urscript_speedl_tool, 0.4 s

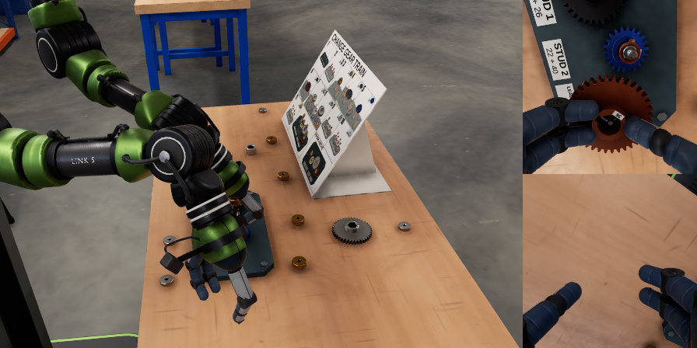R -68 568 550, 0 100 0, -67 0 74, 52, tips 0 -35 145, 12 34 147, -12 34 147. L -79 625 788, 0 100 0, 99 0 -12, 21, tips 0 20 129, 12 -18 131, -12 -18 131. Base. Camera 698, -1 53 85, 100 2 0

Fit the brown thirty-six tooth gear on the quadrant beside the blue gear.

speedl(in_tool([0.000, 0.000, 0.000, 0.00, 0.00, 0.00]), a=5) # right
rq_move(148) # right
set_thumb([0.000, 0.000, 0.000]) # right
set_index([0.000, 0.000, 0.000]) # right
set_middle([0.000, 0.000, 0.000]) # right
speedl(in_tool([-0.002, 0.002, 0.003, 0.00, 0.00, 0.00]), a=5) # left
rq_move(244) # left
set_thumb([0.000, 0.000, 0.000]) # left
set_index([0.000, 0.000, 0.000]) # left
set_middle([0.000, 0.000, 0.000]) # left
set_base([0.000, 0.000, 0.000])
